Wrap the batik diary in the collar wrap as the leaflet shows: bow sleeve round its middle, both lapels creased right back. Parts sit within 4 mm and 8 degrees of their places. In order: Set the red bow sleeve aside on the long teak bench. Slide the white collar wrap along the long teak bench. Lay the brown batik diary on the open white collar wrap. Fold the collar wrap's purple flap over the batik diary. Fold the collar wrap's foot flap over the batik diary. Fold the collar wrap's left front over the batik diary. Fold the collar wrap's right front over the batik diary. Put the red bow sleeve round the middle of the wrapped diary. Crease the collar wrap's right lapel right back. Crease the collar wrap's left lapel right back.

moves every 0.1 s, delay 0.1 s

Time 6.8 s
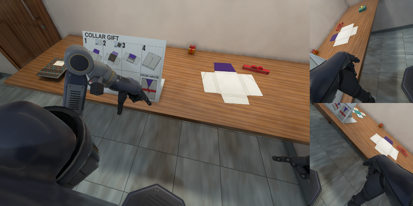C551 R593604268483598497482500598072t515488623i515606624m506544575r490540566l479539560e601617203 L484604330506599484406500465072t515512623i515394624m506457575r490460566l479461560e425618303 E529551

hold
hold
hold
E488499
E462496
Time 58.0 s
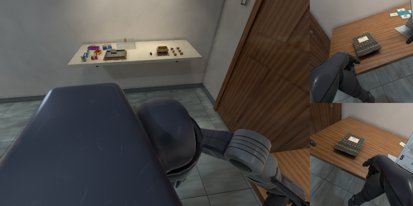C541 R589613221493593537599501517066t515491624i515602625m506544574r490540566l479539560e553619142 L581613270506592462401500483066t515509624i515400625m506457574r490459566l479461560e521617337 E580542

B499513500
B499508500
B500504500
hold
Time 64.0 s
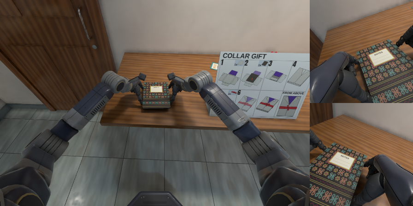C549 R523634379463593500500500600067t510491623i512602625m506544574r490540566l479539560e588609292 L486635379537593500501500400066t511509623i512400625m506457574r490459566l479461560e417608295 E500550

R494500498t506501501i504501500
Rt508501501i505501500 Lt507498501i504497499
Rt508502501 L506499498t508498501i505497500
R493500498t509502501i506500501 L507499498
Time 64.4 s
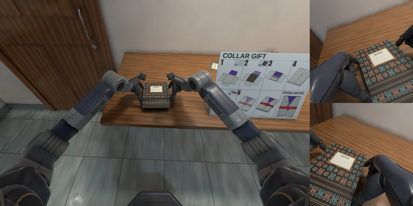C549 R523634379463593500501500600067t511492624i513602624m506544574r490540566l479539560e588609292 L486635379537593500501500400066t511508624i513398625m506457574r490459566l479461560e417608295 E500550

R492499498t510501501i506500501 Lt509499501i505498500
R491499497t510501501 L508499498t510499501i506498500
Rt511501501i507499501 Lt511499501
Rt512501501 Lt512499501i507498500
Rt513501501i508499501 Lt513499501
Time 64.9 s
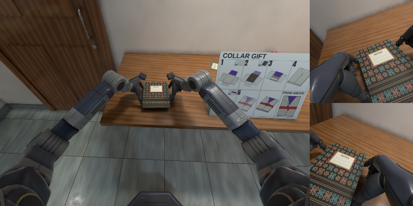C550 R523634379464593500501500600066t512492624i514603624m506544574r490540566l479539560e588609293 L486635379537593500501500400066t511508624i514398624m506457574r490459566l479461560e417608295 E500550

Lt514499501
Rt514501500i508498501 Lt514499501i507499501
Lt515499501
R490496497t514500500 L510495497i507499500
R490491495i507497501 L510491496t515499500i507499500
R490483490t515501501i507496502 L510484490t516500500
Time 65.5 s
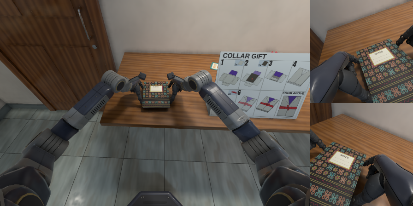C550 R523634379464593500501500600067t513492624i515603624m506544574r490540566l479539560e588608293 L486634379536593500501500400066t512508624i514398624m506457574r490459566l479461560e417607295 E500550

R490478483i507494502 L510478483i507499500
R491476473t515501500i506492503 L510476473t516499501i507500501
R491478465t515501500i506491503e507502493 L510478466t517499500i507502501e493501495
R491480459t516501500i506491503e508504490 L509480460i507503501
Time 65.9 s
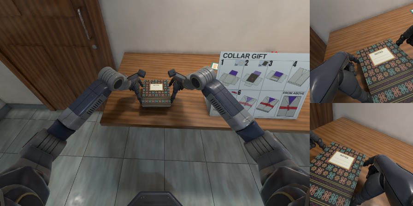C550 R524625372464593501501499600067t513491624i515602625m506544574r490540566l479539560e591609290 L486625372536593501501500400067t513508624i515398625m506457574r490459566l479461560e414607293 E500550

R491482455t516502500i506490502e506506489 L509482456t517499500i506504501
R491484454i506491502e505507488 L509484454t517497501i506504502
R491486454t516505500e504507488 L509485454i506505502
R491488455t516507501i506492502e503506489 L509487456t517495501i506505502
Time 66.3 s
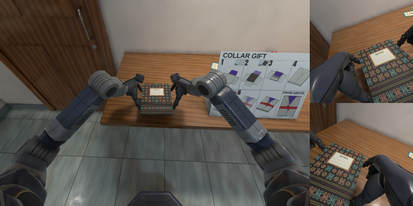C550 R524618355464593502501499600068t514488623i515598625m506544574r490540566l479539560e595611284 L486618354536593501501500400068t514511623i516401626m506457574r490459566l479461560e410610288 E500550

R492490457t516507501i506491502 L509489458i505506502
R492491462i506490503 L509491462t517494501
R492493468i505489503 L509494468i505506501
R491496480 L509496480t516493501
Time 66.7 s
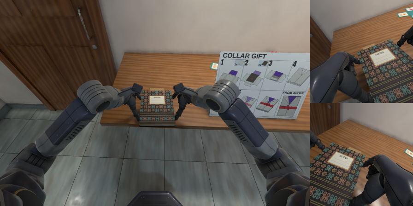C549 R524613338464593501501499600067t514489623i515598626m506544574r490540566l479539560e596614279 L486614338536593501501501400067t515512623i516402626m506457574r490459566l479461560e409612284 E500550

R491498491 Lt516492501
Rt517505501 Lt516491502i505506502
Ri506492502 L508500497t516491502i505507502
Li505508502
